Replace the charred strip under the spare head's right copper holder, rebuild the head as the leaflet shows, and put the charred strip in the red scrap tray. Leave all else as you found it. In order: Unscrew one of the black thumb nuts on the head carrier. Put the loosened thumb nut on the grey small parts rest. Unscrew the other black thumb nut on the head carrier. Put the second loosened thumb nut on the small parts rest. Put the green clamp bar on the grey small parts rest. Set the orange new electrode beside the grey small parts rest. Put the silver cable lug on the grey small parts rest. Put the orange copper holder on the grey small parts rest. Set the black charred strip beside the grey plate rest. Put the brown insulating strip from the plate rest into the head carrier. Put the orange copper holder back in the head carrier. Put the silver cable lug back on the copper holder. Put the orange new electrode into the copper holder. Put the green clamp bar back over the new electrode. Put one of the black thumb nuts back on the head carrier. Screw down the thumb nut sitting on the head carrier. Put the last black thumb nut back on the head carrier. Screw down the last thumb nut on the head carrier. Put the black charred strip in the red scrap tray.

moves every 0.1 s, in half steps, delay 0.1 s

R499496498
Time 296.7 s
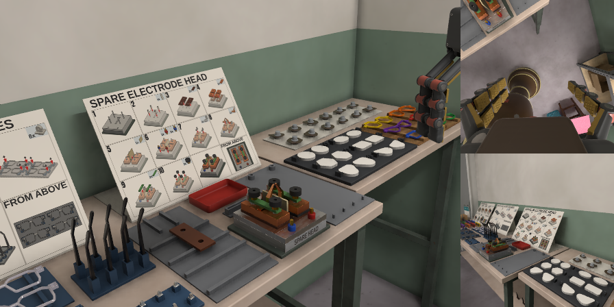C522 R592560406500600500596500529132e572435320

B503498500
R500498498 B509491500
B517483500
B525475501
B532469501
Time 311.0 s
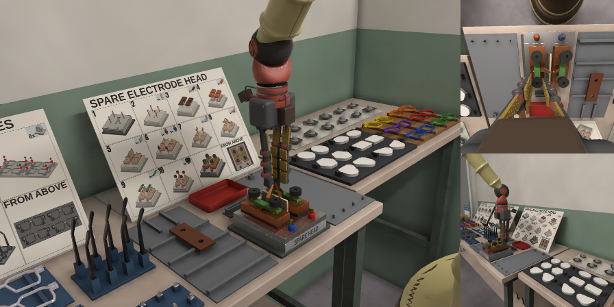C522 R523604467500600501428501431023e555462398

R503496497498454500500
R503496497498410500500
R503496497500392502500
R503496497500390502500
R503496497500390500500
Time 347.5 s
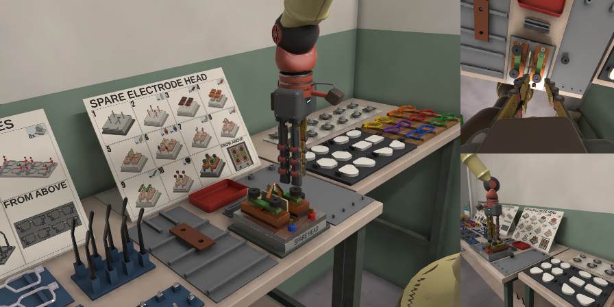C522 R534597456500600500553500585034e562454387

hold
hold
hold
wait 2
R502506499
R502514499
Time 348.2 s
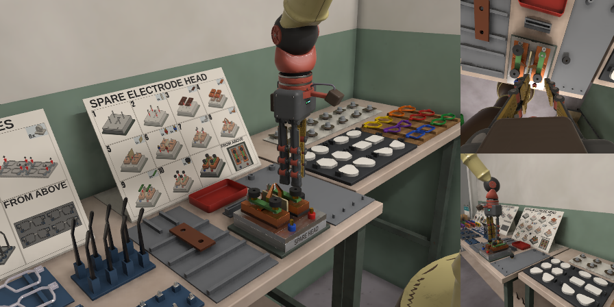C522 R533597456500600500553500585034e562454387

R502522499
R502524499
R504520499
R502512499
R502504499
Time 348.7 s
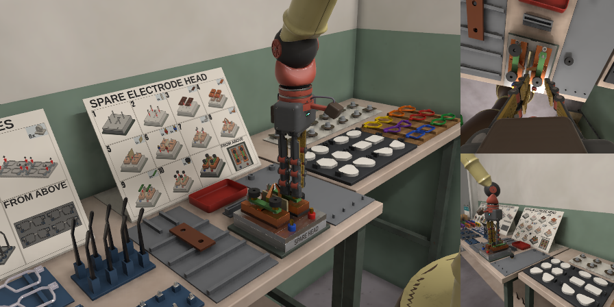C522 R534604456500600499553500584034e561457390

Re492494515
hold
R502496499501500502481
hold
R503498497500500500500
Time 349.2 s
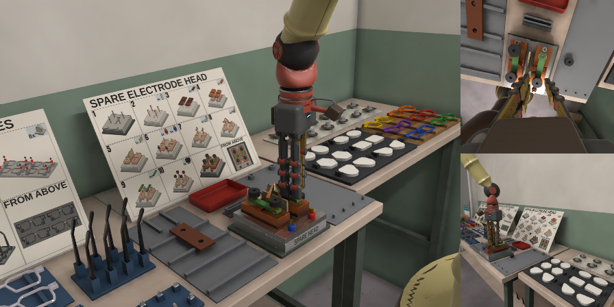C522 R534604456500600500554500584034e561457391

hold
R502496500
hold
R502496499
hold
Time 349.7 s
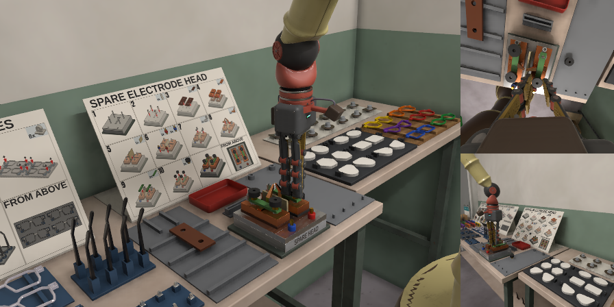C522 R534604456500600500554500584023e561457391

hold
hold
hold
hold
R502496499500452500500
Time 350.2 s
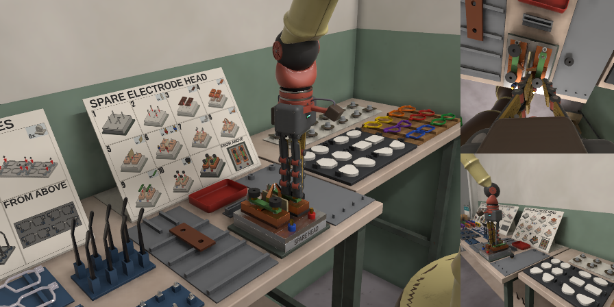C522 R534604456500600500554500584023e561457391

R502496499500404500500
R502496499500386500500
R502496499500386500500
R502496499500384500500
R502496499500384500500
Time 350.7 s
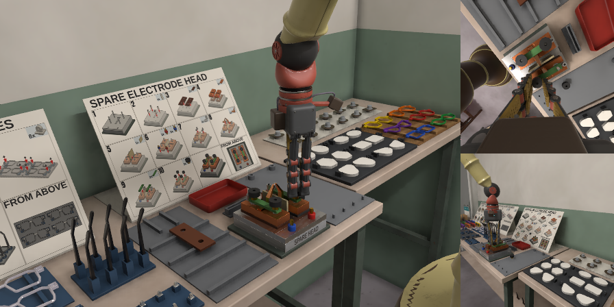C522 R533604456500600500469500595023e561457391

R502496499500386500500
R502496499500386500500
R502496499498386500500
R502496499498392500514
R502496499500432500509
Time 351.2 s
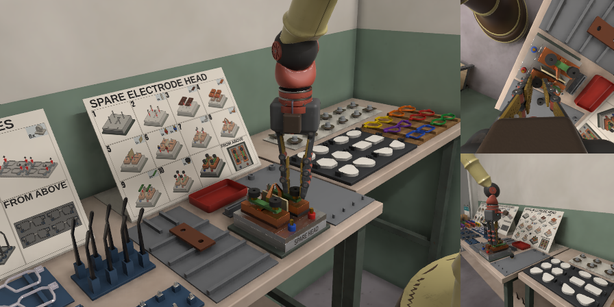C522 R533604456500600500402500518023e561457391

R502496499500476500500
hold
hold
hold
R502498499500508500500
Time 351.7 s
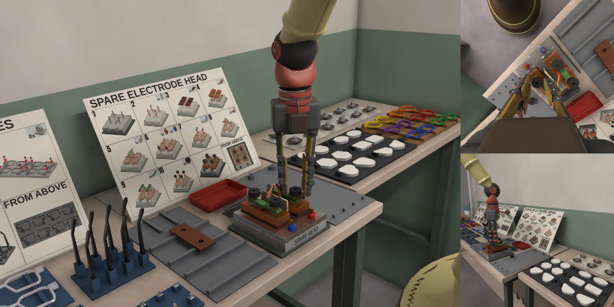C522 R533604456500600500400500498032e561457391

R502498499500546500500
R502496499502588500500
R502496499502608500500
R502496499500612500500
R502496499500612500500
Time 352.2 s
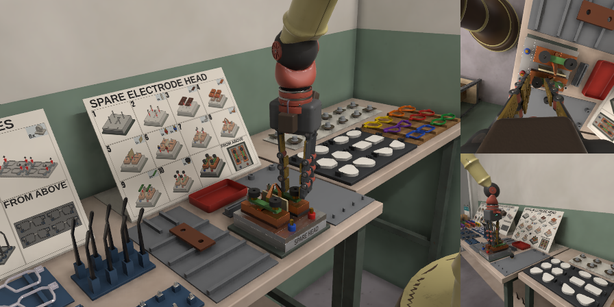C522 R533604456500600500419500559032e561457391

R502496499500610500500
R502498499500610500500
R504498499500612500500
R504496499500612500500
R502496499500604500483
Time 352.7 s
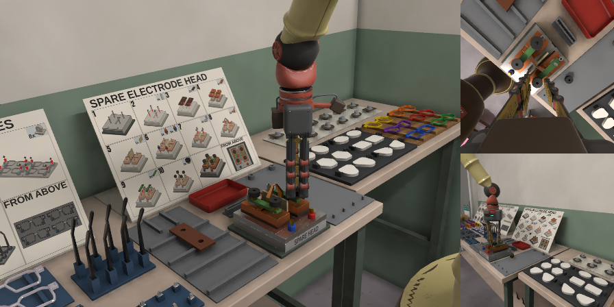C522 R534604456500600500511500599032e561457391

R502496499500572500500
R502498499500536500500
R502496499500512500500
hold
hold
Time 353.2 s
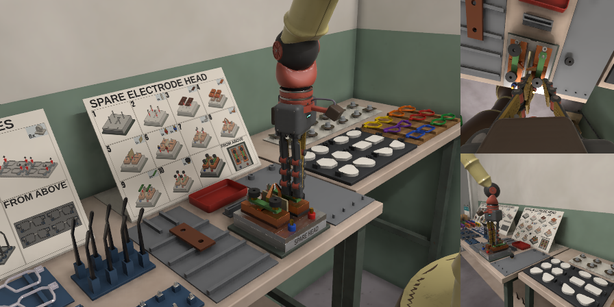C522 R534604456500600500553500585024e561457391

hold
hold
R502496499500452500500
R502496499500404500500
R500496498500388500500
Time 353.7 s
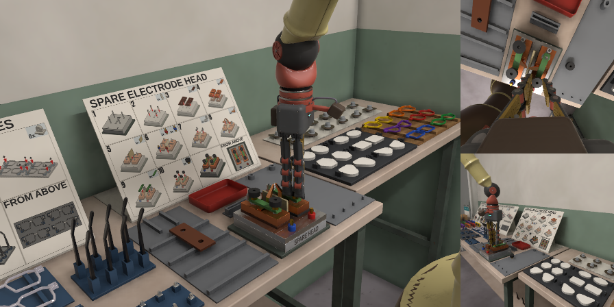C522 R534604456500600500531500595023e561457391

R500496498500386500490
R500496498500384502500
R500496498500386502500
R500496498500386500500
R501496496500384500500
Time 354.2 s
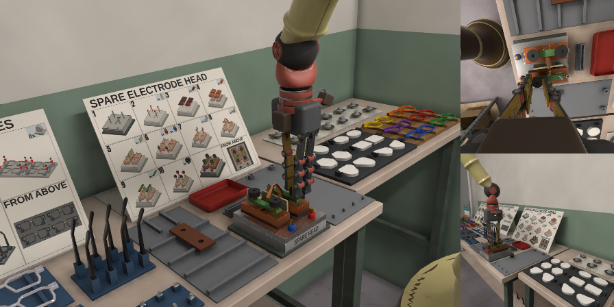C522 R534604456500600500432500573023e561457391

R501496496500384500500
R501496496500394500514
R503496497498434500509
R503496497498476500500
R503496497500496500500
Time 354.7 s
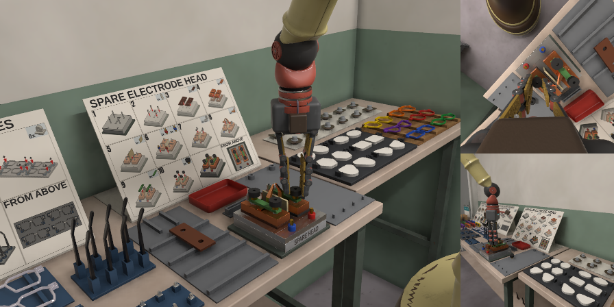C522 R533604456500600500400500498022e561457391

hold
hold
R502498499500508500500
R502498500500548500500
R502496500500588500500
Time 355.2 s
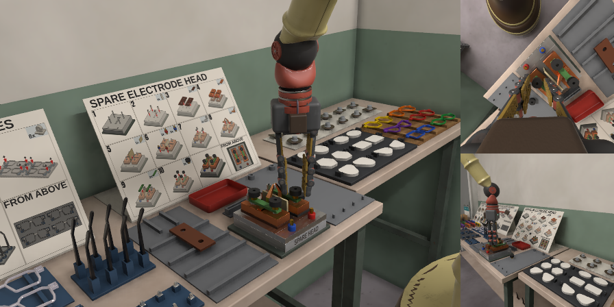C522 R533604456500600500400500505032e561457391

R502496499500608500500
R502496499500612500500
R504496499500612500500
R504496499502612500500
R502498499502610500500
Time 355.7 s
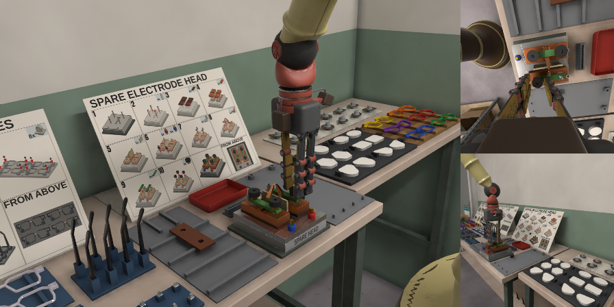C522 R534604456500600499451501587032e561457391

R502498499500610500500
R502498499500612500500
R502496499500606500483
R502496499500572500500
R502496499500534500500
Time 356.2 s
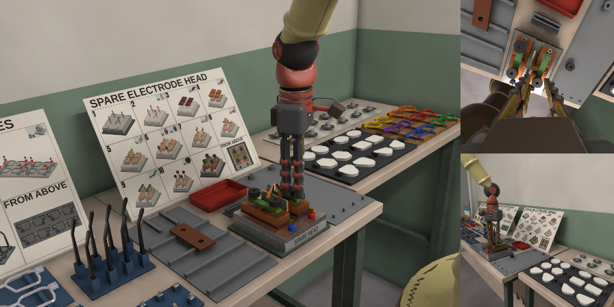C522 R534604456500600500545500589032e561457391

R502496499500512500500
hold
hold
hold
hold
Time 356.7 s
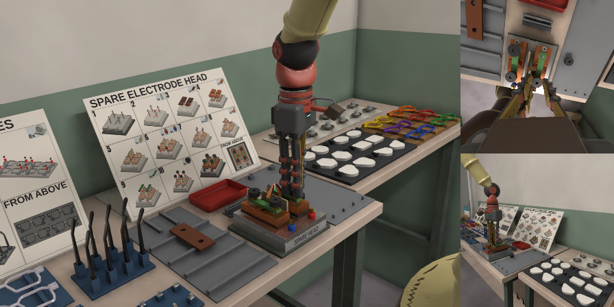C522 R534604456500600500553500585023e561457391

hold
R502498499500452502500
R500496498500404502500
R500496498500386500500
R500496498500386500500
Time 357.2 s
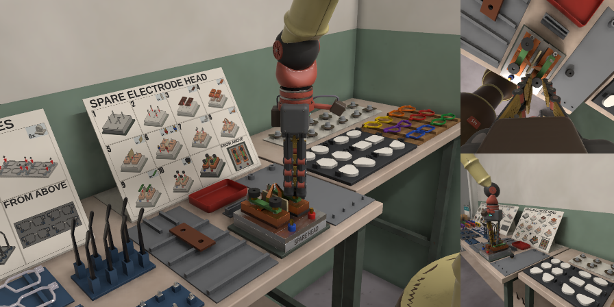C522 R534604456500600500511500599023e561457391

R501496496500386500500
R501496496500386500500
R501496496498386500500
R503496497498384500500
R503496497498384500500
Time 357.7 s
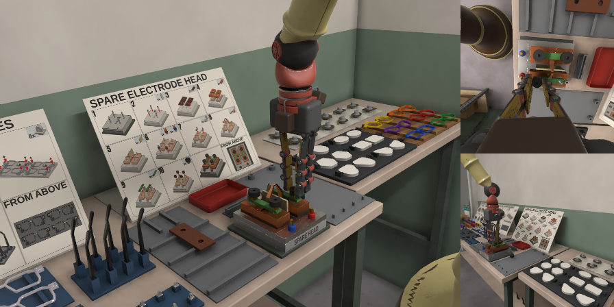C522 R533604456500600500418500557023e561457391

R503498497498394500515
R503498497500434500509
R503498497500476500500
hold
hold
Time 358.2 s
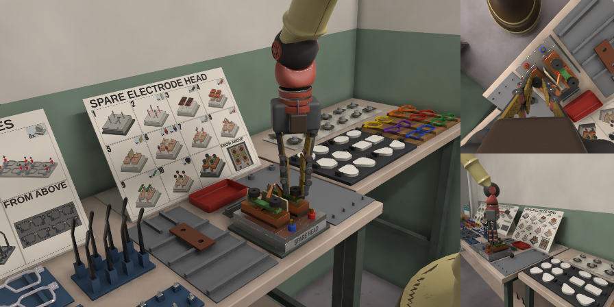C522 R533604456500600500400500498024e561457391

R502496499
R502496500500508500500
R502496500500546500500
R502496499500588500500
R502496499500608500500
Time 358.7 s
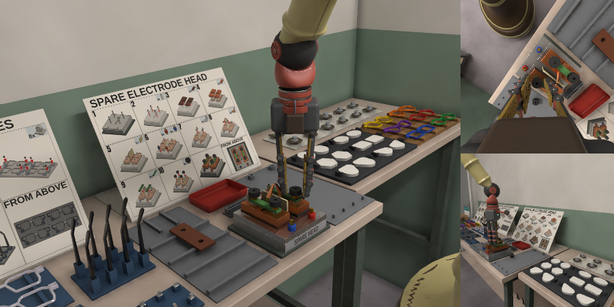C522 R533604456500600500402501522032e561457391

R504496499500610500500
R504498501500612500500
R502498500502612500500
R502496499502612500500
R503496497500612500500
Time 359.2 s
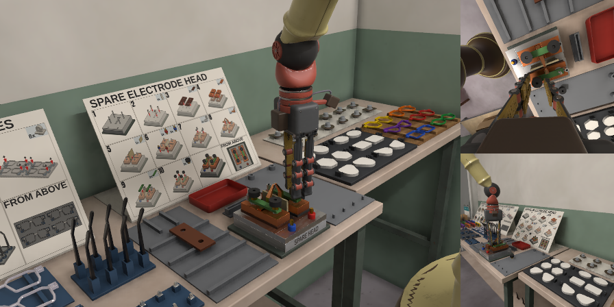C522 R534604456500600500469500595032e561457391

R502496499500610500500
R502498499500604500483
R502496499500572500500
R502496499500536500500
R502496499500512500500
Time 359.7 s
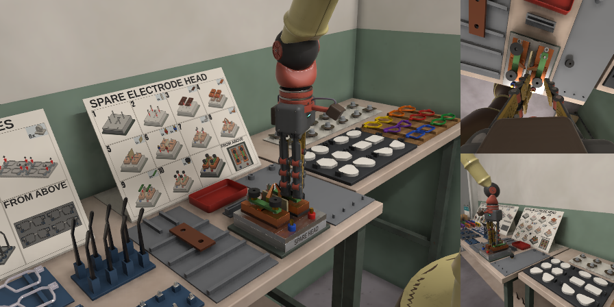C522 R534604456500600500551500586031e561457391

hold
hold
hold
hold
R502498499500452500500
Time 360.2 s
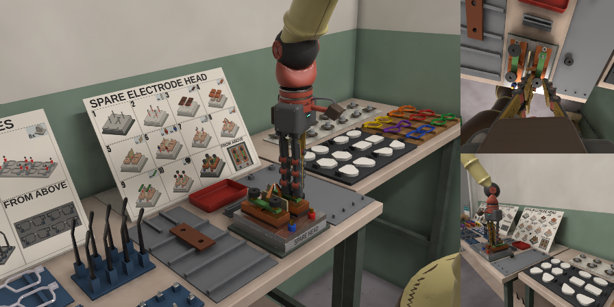C522 R534604456500600500553500585023e561457391

R502496499500404500500
R500496498500386500500
R500496498500386500500
R501496496498386500500
R503496497498386500500
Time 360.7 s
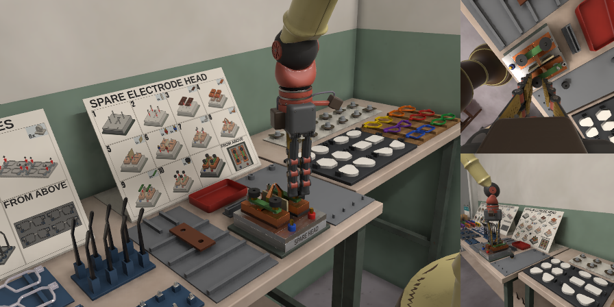C522 R534604456500600500469500595023e561457391

R503496497498386501500
R503496497498384501500
R503496497500384500500
R503498497500394500514
R503498497500434500509
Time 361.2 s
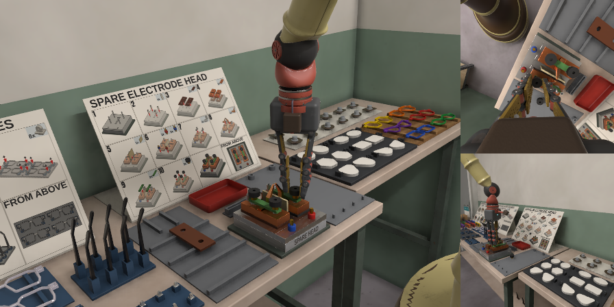C522 R533604456500600500402500518023e561457391

R503498497500476500500
hold
hold
hold
R502496500500508500500
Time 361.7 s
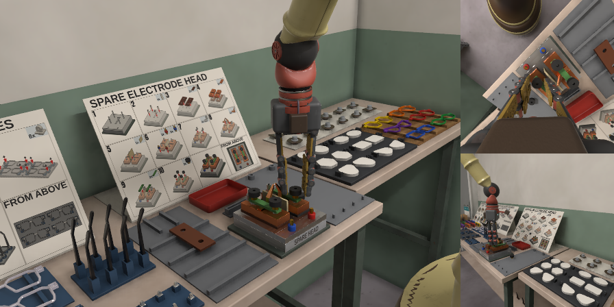C522 R533604456500600500400500498032e561457391

R502496500500546500500
R502496500500588500500
R502496499500608500500
R502496499500612500500
R502496499500612500500
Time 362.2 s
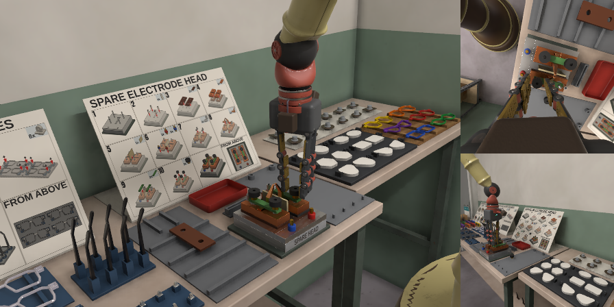C522 R533604456500600500419500559032e561457391

R504496501500610500500
R504498501500610500500
R502498499500612500500
R502496499500612498500
R502496499500604498483
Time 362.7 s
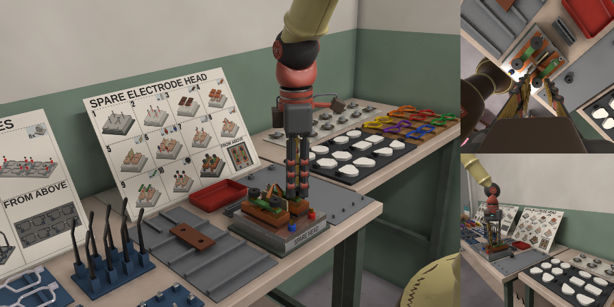C522 R534604456500600499511501599032e561457391

R502496499502572500500
R503498497502536500500
R502496499500512500500
hold
hold
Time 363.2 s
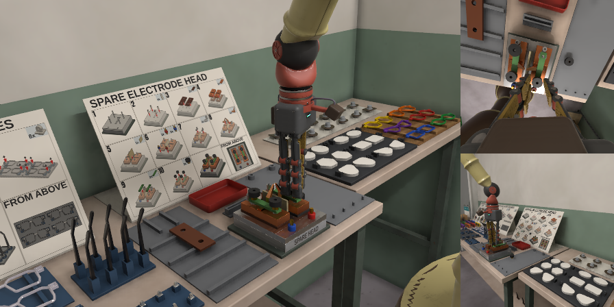C522 R534604456500600500553500585026e561457391

hold
hold
hold
R502498499500452500500
R502498499500404502500
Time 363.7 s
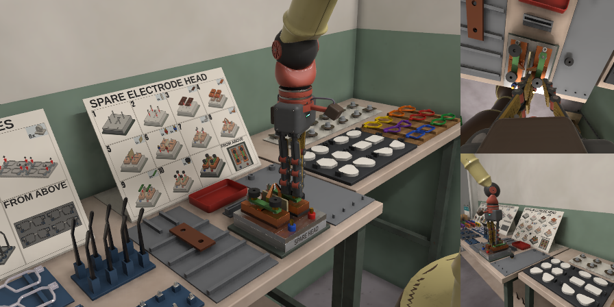C522 R533604456500600500550500587023e561457391

R502498499500388502500
R502498499500386500500
R502498499500386500490
R502498499500386500500
R502498499500384500500
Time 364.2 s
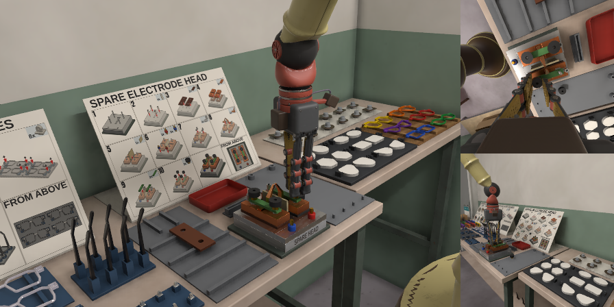C522 R533604456500600500449500586023e561457391

R502498499500384500500
R502498499500386500500
R502498499500394500514
R502498499500432500509
hold
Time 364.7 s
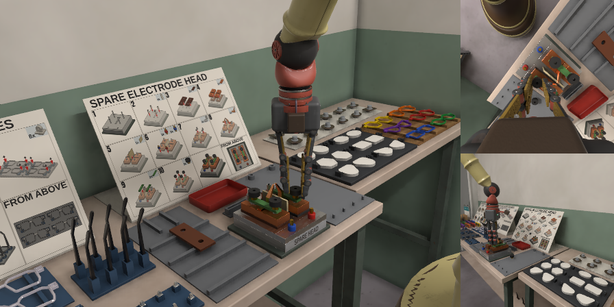C522 R533604456500600500400500503023e561457391

R502498499500496500500
hold
R502496499
R502496499500508500500
R502496499500548500500
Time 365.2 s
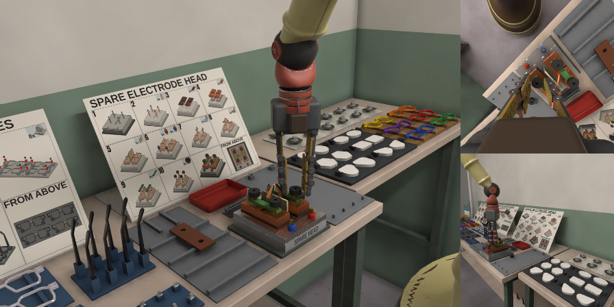C522 R533604456500600500400500499032e561457391

R502496499500588500500
R502496499500608500500
R502496499500612500500
R502496499500612500500
R502498500502610500500
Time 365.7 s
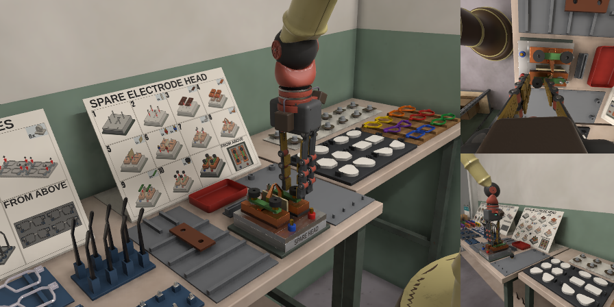C522 R533604456500600499434501575032e561457391

R502498500502610500500
R502496499500612500500
R505496497500612500500
R504496499500606500483
R502498499500572500500
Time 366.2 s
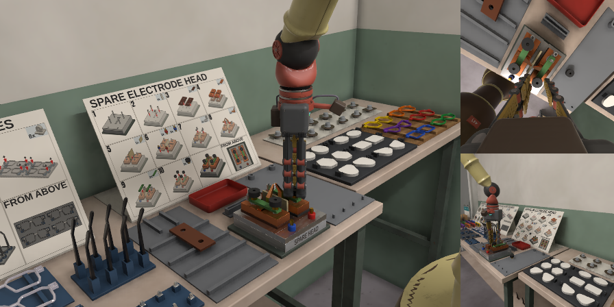C522 R534604456500600500530500595032e561457391

R502496499500534500500
R502498499500512500500
R502496499
hold
hold
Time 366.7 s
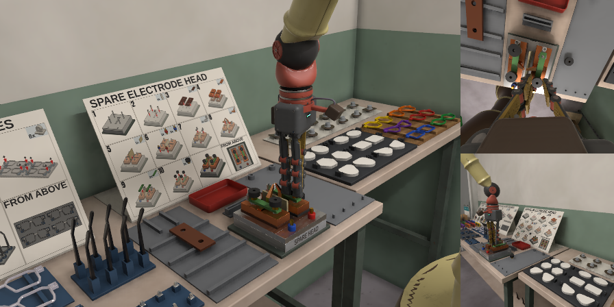C522 R534604456500600500554500584024e561457391

hold
hold
R502496499500452500500
R502496499500404500500
R500496498500386500500
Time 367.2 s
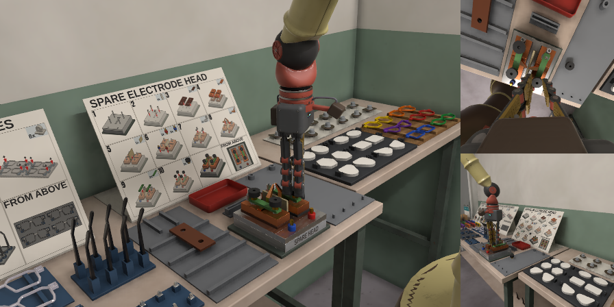C522 R534604456500600500531500595023e561457391

R500496498500386500490
R500496498498386500500
R500496498498386500500
R501496496498386500500
R501496496498384500500
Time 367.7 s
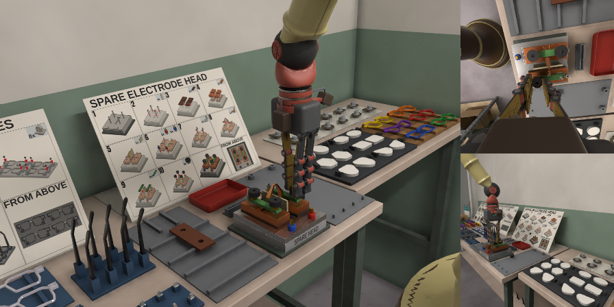C522 R534604456500600500432500573023e561457391

R503496497498384500500
R503496497498392500514
R503496497500434500509
R503496497500476500500
hold
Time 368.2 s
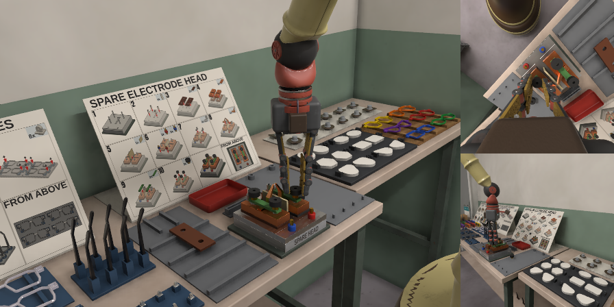C522 R533604456500600501400500499024e561457390

hold
hold
R502498500500508500500
R502496499500546500500
R502496499500588500500
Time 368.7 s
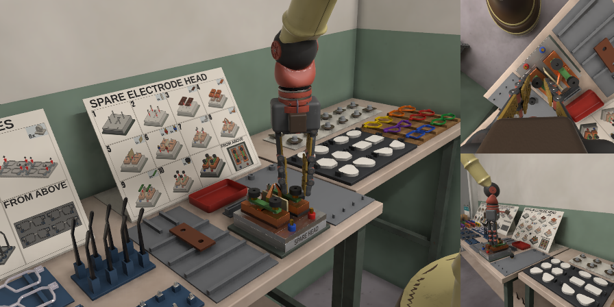C522 R533604456501600500400501504032e561457391

R502496499500608500500
R502498499500612500500
R502496500502612500500
R502496499502612500500
R504496499500612500500
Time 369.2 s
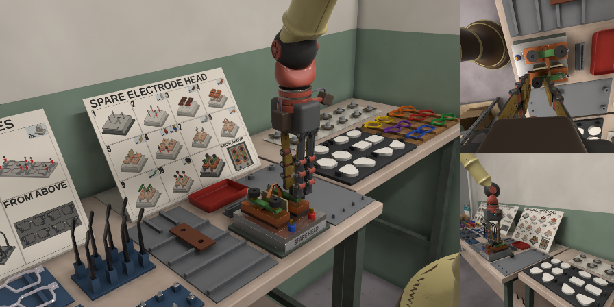C522 R533604456500600500450500587032e561457391

R504498499500612500500
R502498500500610500500
R502496499500604500483
R502496499500572500500
R503496497500536500500
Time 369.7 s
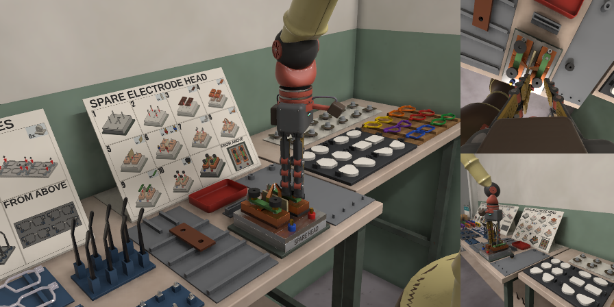C522 R534604456500600500545500589032e561457391

hold
hold
hold
hold
hold
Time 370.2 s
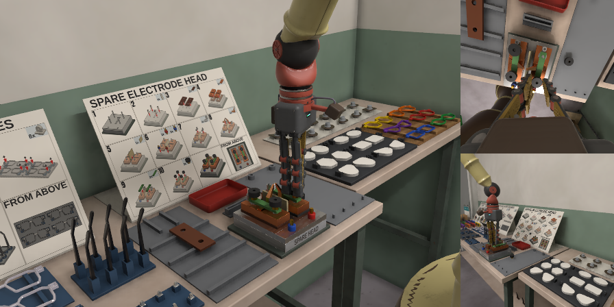C522 R534604456500600500553500585024e561457391

hold
R500496498500454500500
R500496498500406502500
R500496498500386502500
R500496498500384502500
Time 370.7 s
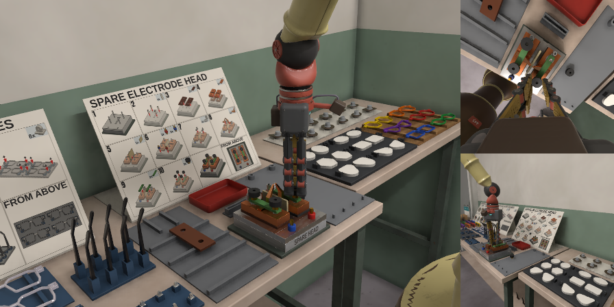C522 R534604456500600500512500599023e561457391

R500496498500384500500
R501496496500384500500
R501496496500384500500
R501496496498384500500
R501496496498384500500
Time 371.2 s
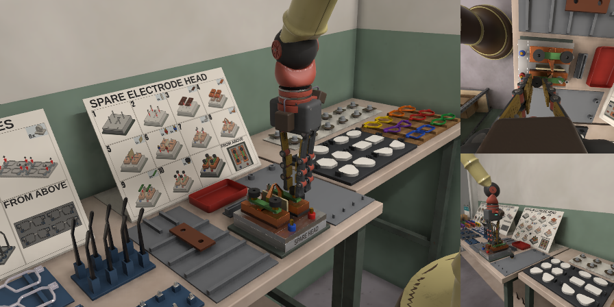C522 R533604456500600500418500558023e561457390

R503496497498390500514
R503498497498430500509
Re494496515
R503498497500496500500
hold
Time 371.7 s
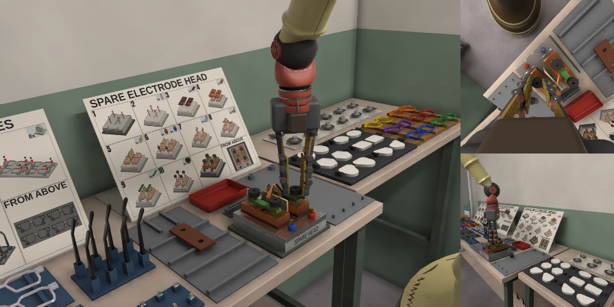C522 R533604456501600500400501499028e560457391

hold
R504496499500508500500
R504496499500546500500
R502496499500588502500
R502498499500608502500
